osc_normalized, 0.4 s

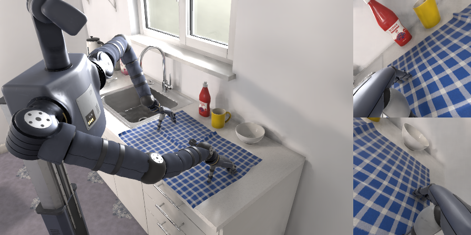R 566 182 924, 1 1 -100, 77 64 1, 96, tips 15 -13 123, 21 106 124, 4 106 125, -13 107 122, -28 104 102. L 272 575 925, 0 0 -100, -70 -71 0, 96, tips 15 12 123, 21 -105 125, 4 -107 125, -13 -107 121, -28 -104 102. Camera 498 -744 1789, -11 85 -52, 99 11 -3

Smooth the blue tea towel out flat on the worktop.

[0.056, 0.031, 0.007, -0.001, 0.010, 0.022, -1.00, 0.000, 0.000, 0.000, 0.000, 0.000, 0.000, 0.000, 0.000, 0.000, 0.000, 0.000, 0.000, 0.000, 0.000, 0.000, 0.000, 0.000, 0.000, 0.000, 0.000, 0.000, -1.00, 0.000, 0.000, 0.000, 0.000, 0.000, 0.000, 0.000, 0.000, 0.000, 0.000, 0.000, 0.000, 0.000, 0.000, 0.000]
